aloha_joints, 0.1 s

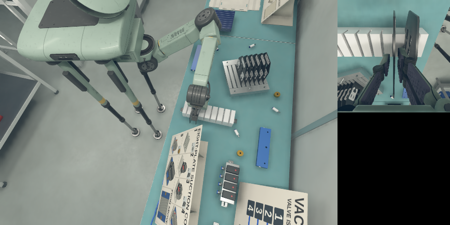R joints -14 117 79 113 61 104 0, 514 -255 129, 5 25 -97, -98 20 0, 16. Torso joints 618. Base. Camera 501 -627 947, -15 37 -91, 99 8 -13
[-0.241, 2.048, 1.382, 1.968, 1.061, 1.808, 0.003, 0.13, 0.618, 0.000, 0.000, 0.000]

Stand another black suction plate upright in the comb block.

[-0.242, 2.047, 1.382, 1.967, 1.062, 1.808, 0.004, 0.00, 0.618, 0.000, 0.000, 0.000]
